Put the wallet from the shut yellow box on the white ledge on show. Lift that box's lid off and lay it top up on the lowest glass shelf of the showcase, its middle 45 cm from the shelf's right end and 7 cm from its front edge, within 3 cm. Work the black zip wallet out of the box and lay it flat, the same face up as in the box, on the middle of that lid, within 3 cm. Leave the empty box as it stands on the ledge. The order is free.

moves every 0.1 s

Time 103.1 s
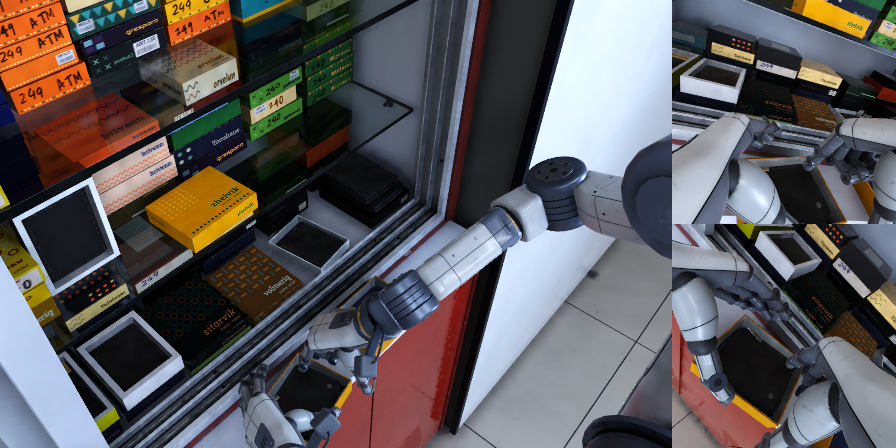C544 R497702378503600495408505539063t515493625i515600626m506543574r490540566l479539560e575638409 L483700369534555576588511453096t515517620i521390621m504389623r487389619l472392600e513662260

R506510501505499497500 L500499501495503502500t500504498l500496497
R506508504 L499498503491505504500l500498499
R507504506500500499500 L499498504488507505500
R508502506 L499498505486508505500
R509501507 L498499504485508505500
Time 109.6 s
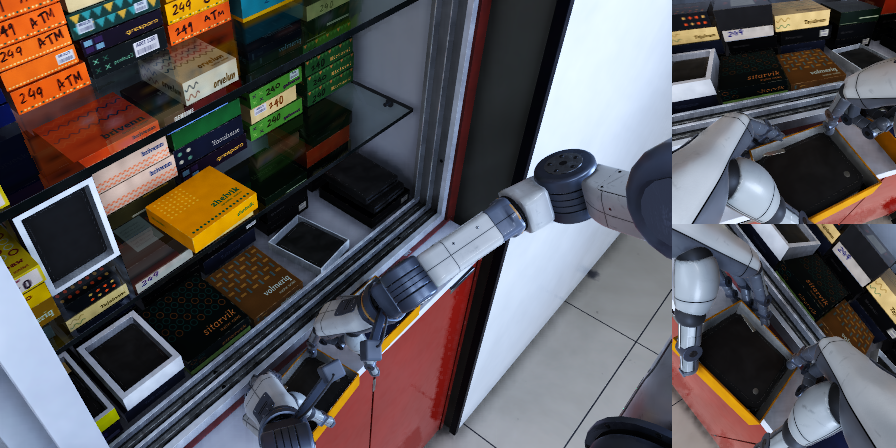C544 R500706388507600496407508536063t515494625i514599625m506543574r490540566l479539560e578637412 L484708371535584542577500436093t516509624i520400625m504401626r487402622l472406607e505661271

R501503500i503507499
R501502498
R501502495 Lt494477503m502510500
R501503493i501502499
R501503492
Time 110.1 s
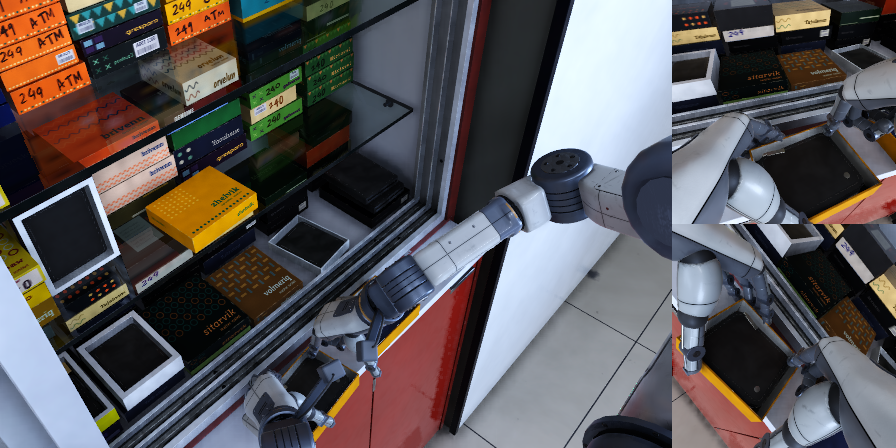C544 R501706387510599496408511537065t515494625i515603625m506543574r490540566l479539560e577637412 L484708371534584542577500436093t516509624i520400625m504401626r487402622l472406607e505661271

R501502490i502501500
R502502490i502500500
Ri503499500
Ri503497500
Ri503496501
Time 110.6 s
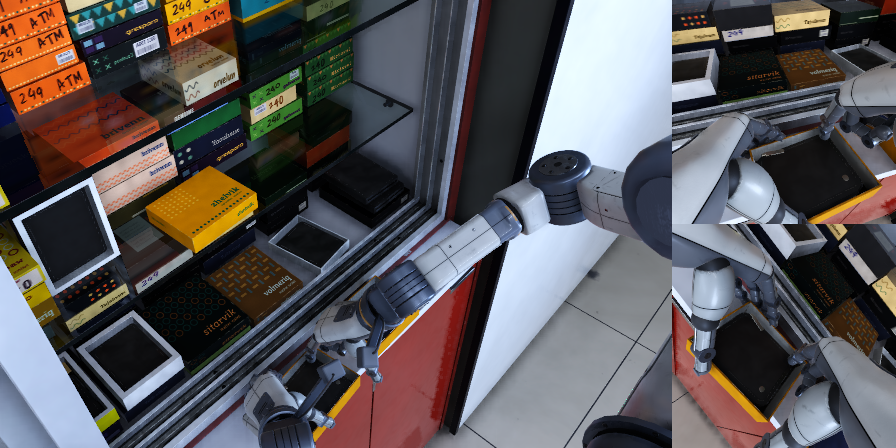C544 R501705384511599496408511537065t515494625i515605623m506543574r490540566l479539560e576637411 L484708371535584542577500436093t515510624i521401626m505402626r487402622l472406607e505661271

Ri502495502
Ri502494502 Lt495478503i500511502m501509500
R503503498i502493502 Lt495480503i500510502
R505503498 Lt495481503m501508500r501504500
R506503497i501493502 Lt496481503i500509501
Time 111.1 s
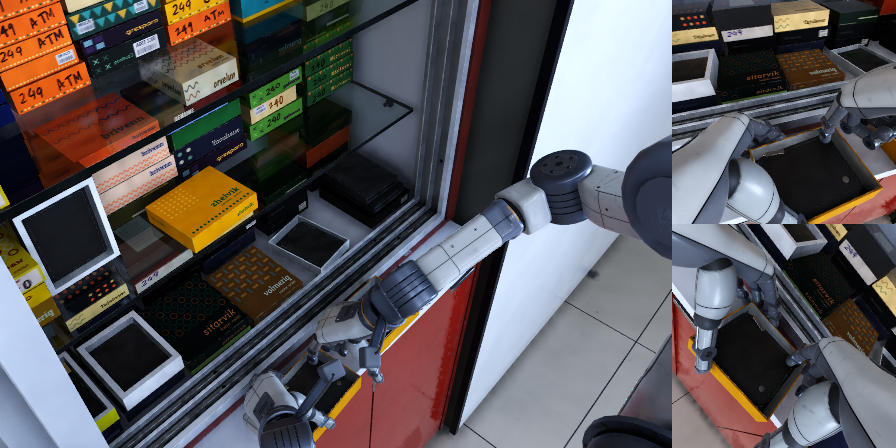C544 R502705384510599496408511537064t515494625i517602624m506543574r490540566l479539560e577637411 L484708371535584542577500436094t513510623i521401626m505402626r488402622l472406607e505661271

R505502497 Lt496482503
R503499499 Lt497482503i500508501m500507500
R500496502i499493502 Lt498482504i500507502r500504501
R497497506
R494499508i499500500
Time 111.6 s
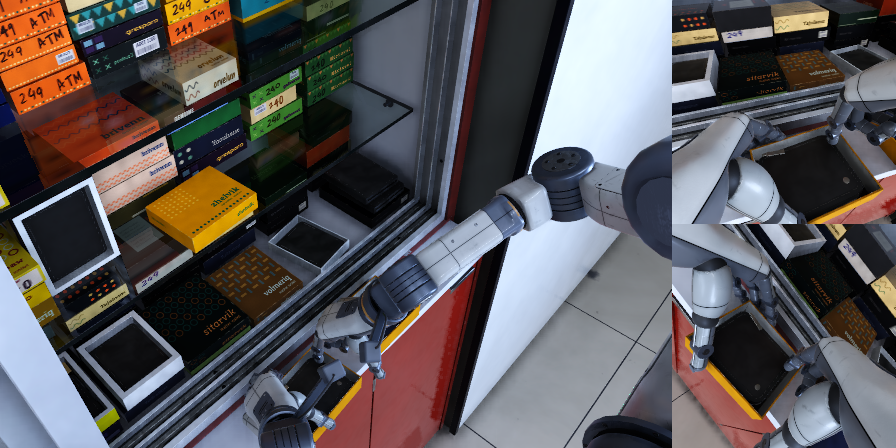C544 R502704385512599495408513537061t515494625i516595626m506543574r490540566l479539560e577636412 L484708371535584542577500436095t513512623i521401626m505402626r488403622l472406607e505661271

R495500508i499504499 Lt499482504i500507501m500506500r500503500
R496501508
R498503506
R499505503i500501500
R500506501
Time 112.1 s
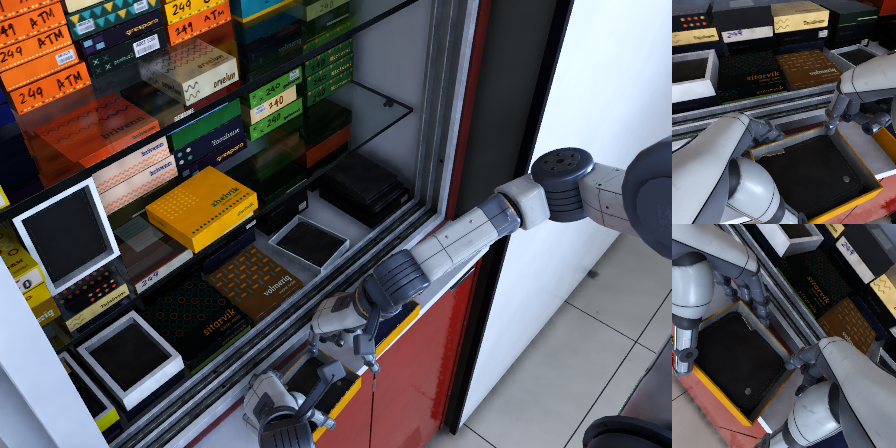C544 R500705388512599495408513536062t515494625i515598626m506543574r490540566l479539560e577636412 L484708371535584542577500436095t514511623i521401626m505402625r488402622l472406607e505661271

R501506501
R501506500i500503499
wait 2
Ri500504499
Lt499487503i500506501m500505500r500503501
R502501500i501504499 Lt500496501i500502500m500502500r500501500
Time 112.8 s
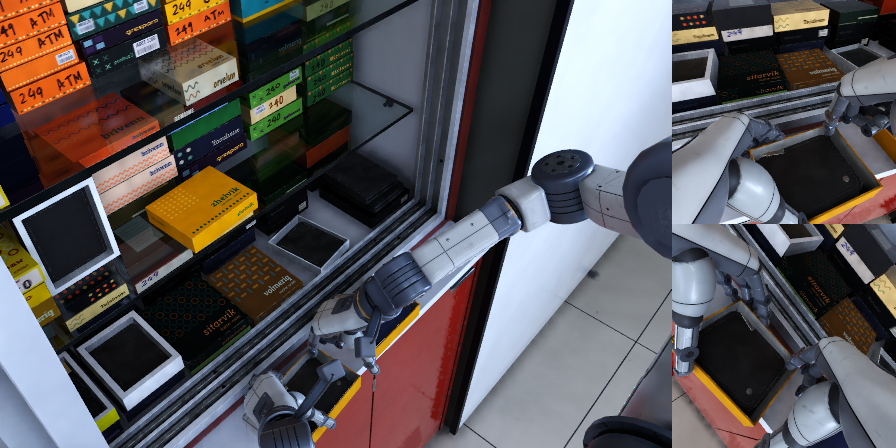C544 R500706388510599496408511537062t515494625i514598626m506543574r490540566l479539560e577637411 L484708371535584542577500436095t515511623i521401626m504402625r487402622l472406607e505661271

R502498499i501504499e498495501 Lt500501500i500499500m500499500r500499500l500499500
R501496497i501503499 Lt500503499i500497500m500497500r500497500l500497499
R501495496 Lt499505498m500495500r500496500l500495498
Ri501500500 Li500497499r500496500
Ri500498501 Lt500501499
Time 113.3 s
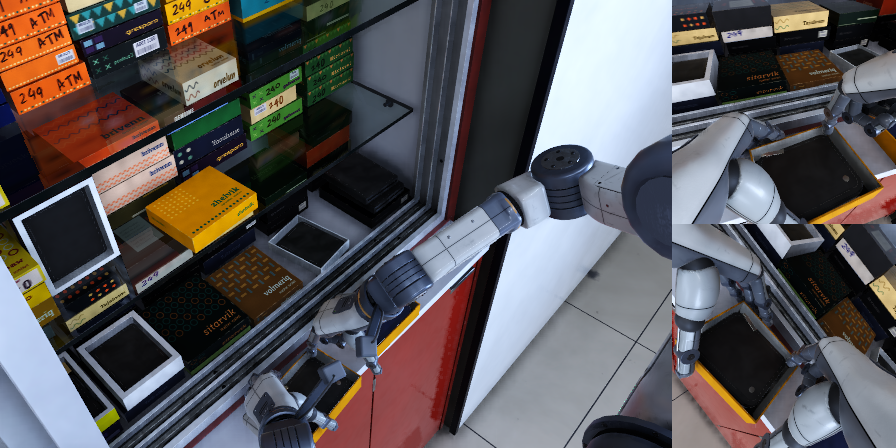C544 R501704387512599495408513537064t515494625i516602625m506543574r490540566l479539560e577635412 L484708371535584542577500436096t515517621i521397625m504397625r487398622l472402606e505661271

Lt500497501i500497499m500496500r500495500l500497498
Li500497499r500495499l500494497
hold
hold
Li500504502m500506500r500507501l500504502
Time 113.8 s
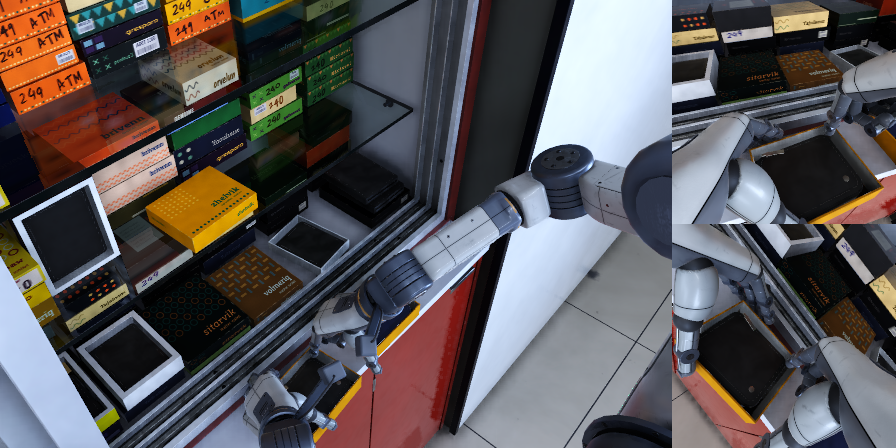C544 R501704387512599495408513537063t515494625i516600626m506543574r490540566l479539560e577635412 L484708371535584542577501436096t515514622i521393624m504393625r487392621l472397603e505661270

Lr500504501l500504502
Lr500506500l500504502
Li500502500m500505500r500505500l500505502
Li500498500m500505500l500505502
Lm500505500r500505500l500506502
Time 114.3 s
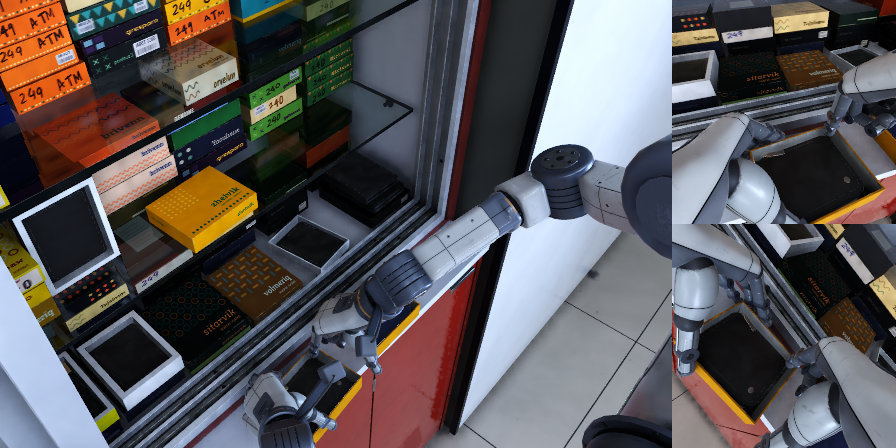C544 R501704387512599495408513537063t515494625i516600626m506543574r490540566l479539560e577635412 L484708371535584542577501436096t515515622i521399626m504401625r487402622l473408608e505661270

Lt500497501m499500500r500502500l499501500
Lt500492502i500501500m500501500l499492497
Lt500491503r500501500l500489496
Li500503501m500503500l500493497
Lt499491503i500505501m500507500l500502501
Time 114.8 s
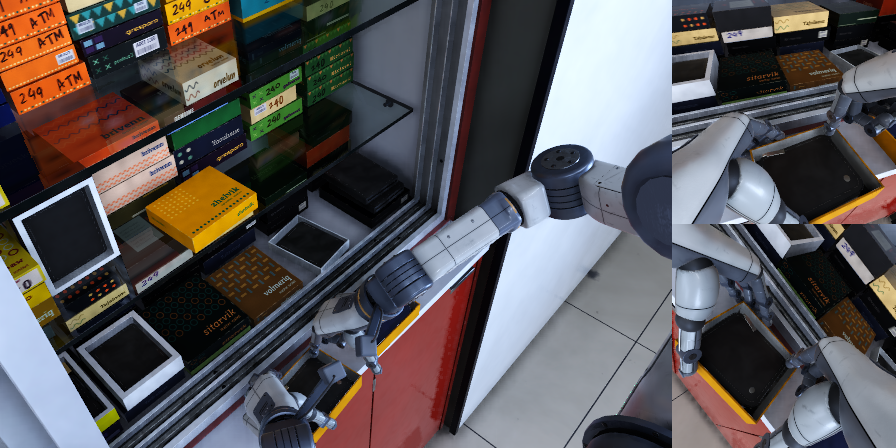C544 R501704387512599495408513537063t515494625i516600626m506543574r490540566l479539560e577635412 L484708371535584542577501436096t515513623i521398625m504401625r487402621l472404606e505661270

R500502501 Li500505501
R499505502
R500506502 Li500502500
R502504500 Lr500502501
R504504499i499500500
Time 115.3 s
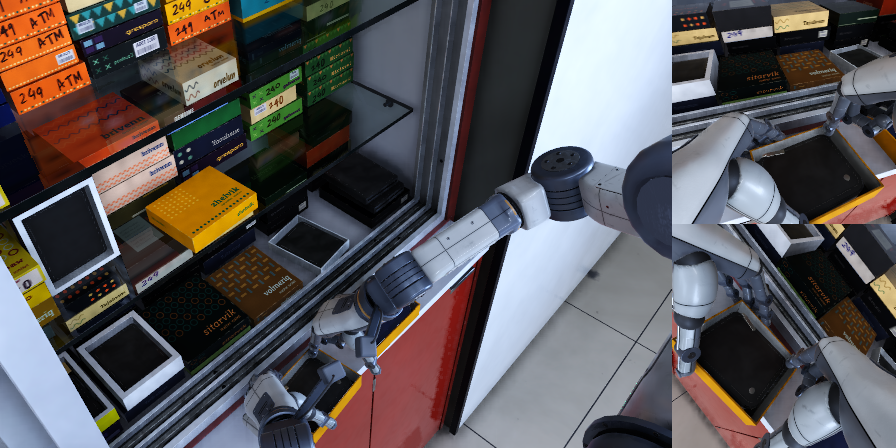C544 R500705388511599495408512537063t515494625i515600625m506543574r490540566l479539560e577636412 L484708371535584542577500436096t516513623i521400625m504402625r487403621l472407608e505661271

R505503498
R506503497
R506502496i500497500 Lt497491502r501501500
R506502495
R505502495i501495501
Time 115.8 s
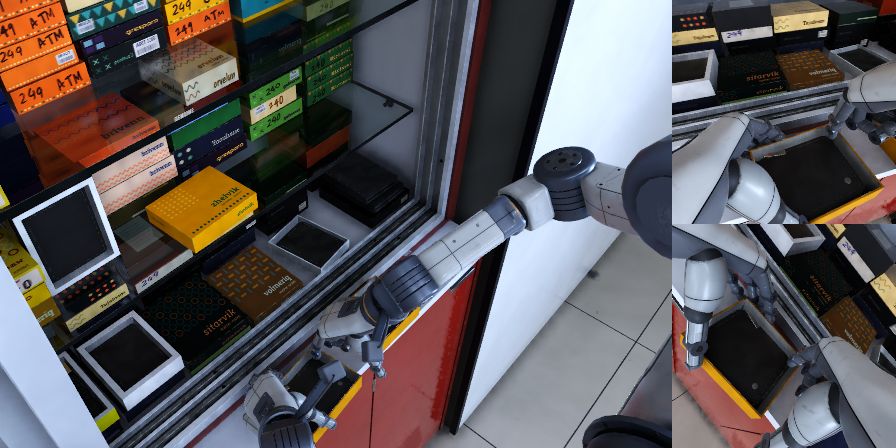C544 R502705386511599496408512537064t515494625i514602624m506543574r490540566l479539560e578636412 L484708371535584542577500436096t515512623i521401625m504402625r488403622l472407608e505661271

R503500498i501495501
R500497501
R496496504i501495501
R492497506i500500501
R493499506i500502500
